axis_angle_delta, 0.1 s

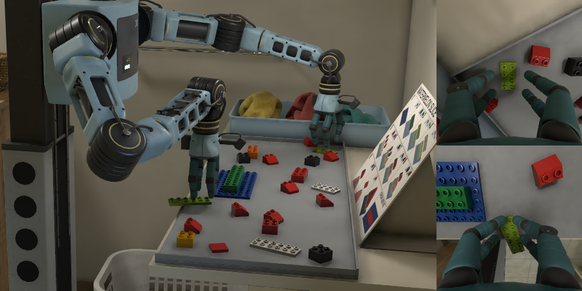R 327 -138 41, 0 0 -100, 0 -100 0, 9, tips 19 -12 131, 19 13 131, -19 26 131, -19 -26 131. L 602 356 50, 0 0 -100, -45 -90 0, 46, tips 18 31 131, 19 -31 131, -19 -31 131, -19 31 131. Base. Camera 552 -1675 559, -12 96 -26, 99 13 3

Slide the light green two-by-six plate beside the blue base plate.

right position: -1.9 -0.5 0.0; rotation: -0.01 0.02 1.00 4.4; gripper: 4.3; thumb: 0.0 -1.8 0.0; index: 0.0 1.6 0.0; middle: 0.0 0.3 0.0; ring: 0.0 -0.4 0.0
left gripper: 4.6; thumb: 0.0 0.0 0.0; index: 0.0 0.0 0.0; middle: 0.0 0.0 0.0; ring: 0.0 0.0 0.0
base: 0.0 0.0 0.0
